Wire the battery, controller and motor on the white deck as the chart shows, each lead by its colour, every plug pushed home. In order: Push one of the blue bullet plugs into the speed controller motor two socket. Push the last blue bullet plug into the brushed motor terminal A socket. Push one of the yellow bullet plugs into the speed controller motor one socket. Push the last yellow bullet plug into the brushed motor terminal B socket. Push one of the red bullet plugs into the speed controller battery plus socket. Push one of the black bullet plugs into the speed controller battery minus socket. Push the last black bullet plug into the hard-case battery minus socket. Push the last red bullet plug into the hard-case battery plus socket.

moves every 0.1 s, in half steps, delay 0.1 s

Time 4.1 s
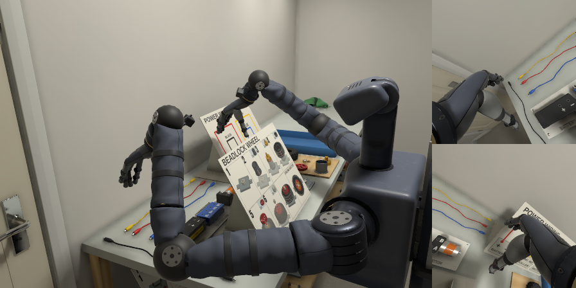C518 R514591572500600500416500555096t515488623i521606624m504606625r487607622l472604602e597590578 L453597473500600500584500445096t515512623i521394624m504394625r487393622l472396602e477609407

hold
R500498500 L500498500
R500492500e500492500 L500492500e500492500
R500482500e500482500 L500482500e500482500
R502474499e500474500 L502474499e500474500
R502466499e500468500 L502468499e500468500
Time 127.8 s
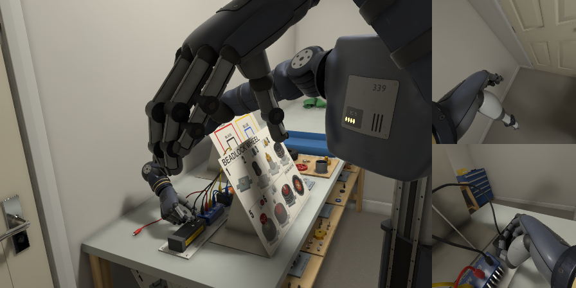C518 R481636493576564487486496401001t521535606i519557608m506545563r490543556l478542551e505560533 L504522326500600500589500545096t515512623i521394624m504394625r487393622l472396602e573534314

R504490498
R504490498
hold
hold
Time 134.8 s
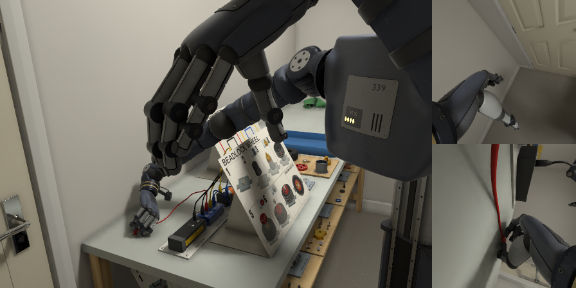C518 R433647493440560447566499424001t518534605i519558608m506544573r490540565l479539559e506571525 L504522326500600500589500545096t515512623i521394624m504394625r487393622l472396602e573534314

Rt501508498i502491496m500500497r500500497l501500498
Rt501508497i502490495m500500497l501501498
R500498500t501510496i502488494m500500497r500500497l501501498
R505488497503502496500t501514493i502485490m500500497r500500497l500500498
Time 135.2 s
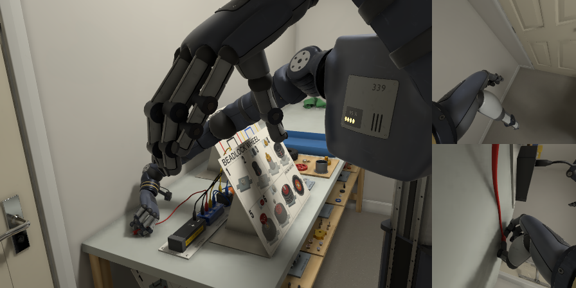C518 R433647493440560447566499424001t518535605i520557608m506544569r490540561l479540555e506571525 L504522326500600500589500545096t515512623i521394624m504394625r487393622l472396602e573534314

R512478496506502490500m500500497l500500498
R519468493510504479500t502516492i499485490m500500497r500501497l500500498
R521460492514506471500t502512495i501487493m500500497l500501498
R524460490514508466500t502509496i502489494
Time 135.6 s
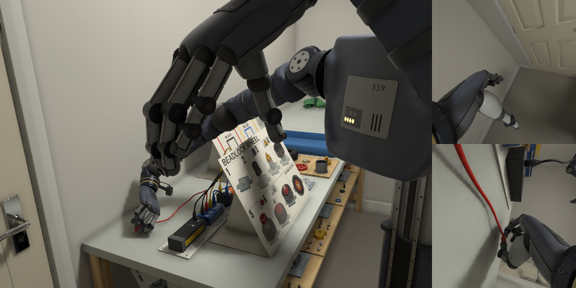C518 R435643492444567451564497423001t517535606i519557608m506544565r490540558l479540553e508565533 L503522326500600500589500545096t515512623i521394624m504394625r487393622l472396602e573534314

R524462490514508466500t501507497i502491495m500501498r499501499l500501499
R524466490516508465500r499501499l500501499
R523470493516508465500m500501499
R525472492516508465500r500502499
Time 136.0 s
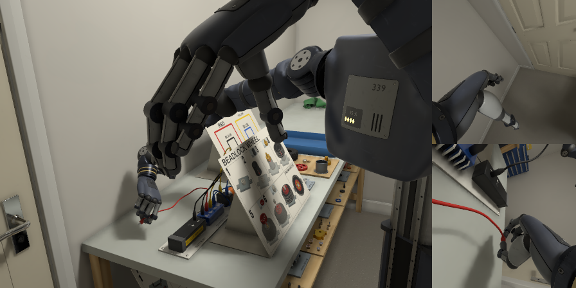C518 R442635491463586465557491418001t518534606i519557609m506545563r490541556l478542551e508554540 L503522326500600500589500545096t515512623i521394624m504394625r487393622l472396602e573534314

R527472491516508465500
R528474493516510465500
R530478492517510467500
R531480491514510466500
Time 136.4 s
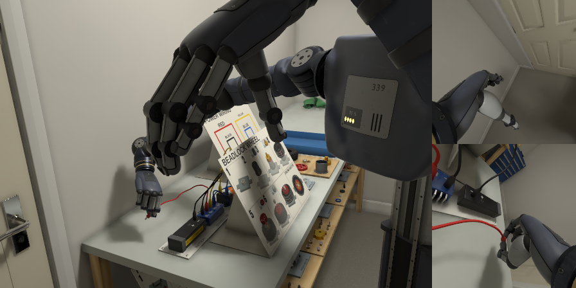C518 R447630490482595476549488414001t518534606i519556609m506545562r490543556l478542551e507550540 L503522326500600500589500545096t515512623i521394624m504394625r487393622l472396602e573534314

R531482491514510466500
R532482493516510465500
R534484492516510465500
R536486491514510466500
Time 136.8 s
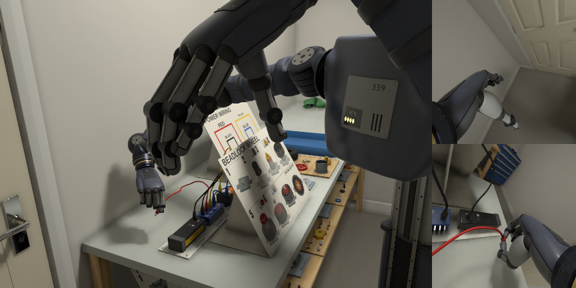C518 R455627489505599488539487409001t518534606i519556609m506545562r490543556l478542551e505548539 L503522326500600500589500545096t515512623i521394624m504394625r487393622l472396602e573534314

R537490493514510466500
R537492493514512466500
R538494492515512468500
R539500494515512468500
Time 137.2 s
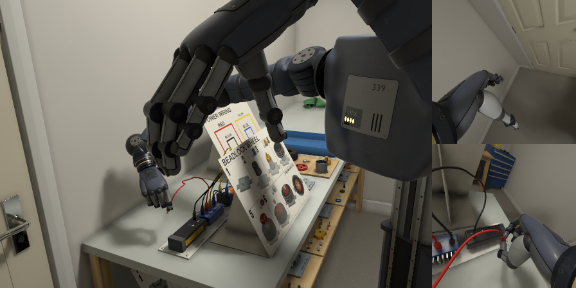C518 R464624487529596497528489405001t518534606i519556609m506545562r490543556l478542551e504548538 L503522326500600500589500545096t515512623i521394624m504394625r487393622l472396602e573534314

R539506494514512466500
R539516494514512464500
R537524493513512467500
R525530497510510475500
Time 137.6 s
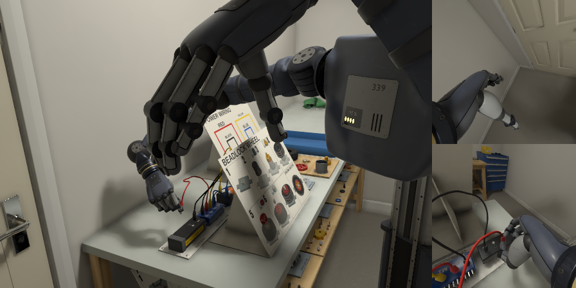C518 R474626486555584504516494402001t517534606i519556609m506545562r490543556l478542551e502551535 L503522326500600500589500545096t515512623i521394624m504394625r487393622l472396602e573534314

R513530498506506486500
R504524500
R502516499
R500508500500500500500
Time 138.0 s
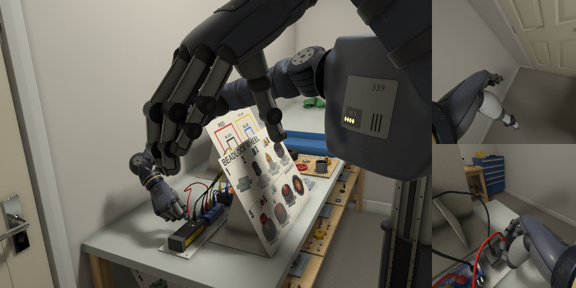C518 R477631486563578505512497401001t518534606i519556609m506545562r490543556l478542551e502554532 L503522326500600500589500545096t515512623i521394624m504394625r487393622l472396602e573534314

hold
hold
hold
R503500501500500504500
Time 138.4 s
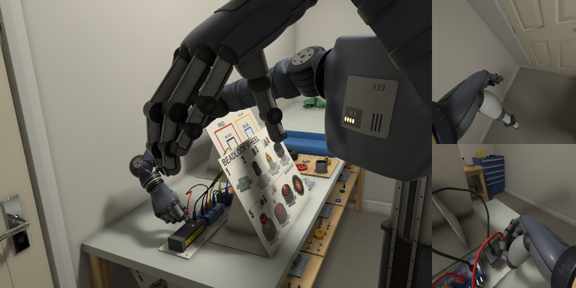C518 R477632486563578505512497401001t518534606i519556609m506545562r490543556l478542551e501555532 L503522326500600500589500545096t515512623i521394624m504394625r487393622l472396602e573534314

R505502502499500507500
R505506502
R501508502
R500510500
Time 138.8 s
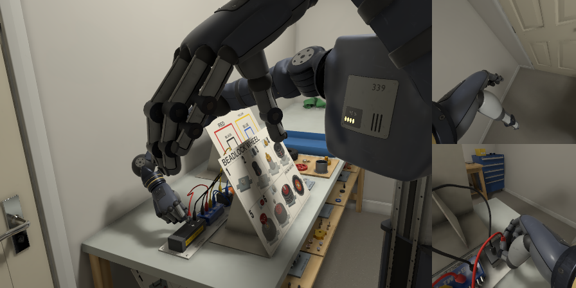C518 R478633486560580504512496401001t518534606i519556609m506545562r490543556l478542551e502555533 L504522326500600500589500545096t515512623i521394624m504394625r487393622l472396602e573534314

R500510500
R500510500
R502510499t501510496i502490493
R502508499t501511495i502488492
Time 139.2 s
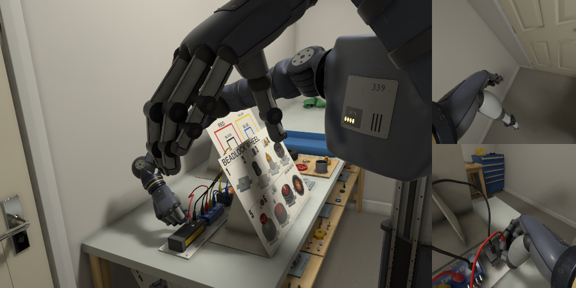C518 R477635486560580504512496401002t518534606i519556608m506545562r490543556l478542551e502556532 L504522326500600500589500545096t515512623i521394624m504394625r487393622l472396602e573534314

Rt501513494i502487491
Rt501515492i501486490
Rt502517492i502484489
Rt502517491
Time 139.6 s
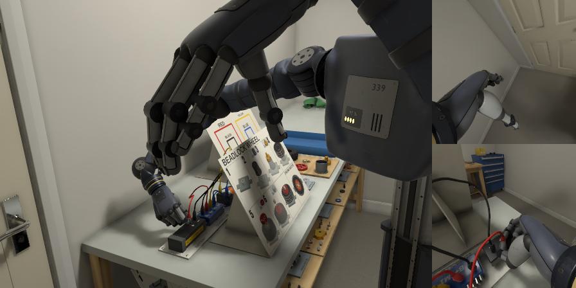C518 R477635486560580504512496401002t518534606i520556608m506545562r490543556l478542551e502556532 L503522326500600500589500545096t515512623i521394624m504394625r487393622l472396602e573534314

Rt502519489i503482487
R500508500t502521488i504481486
R498512501
R500516500
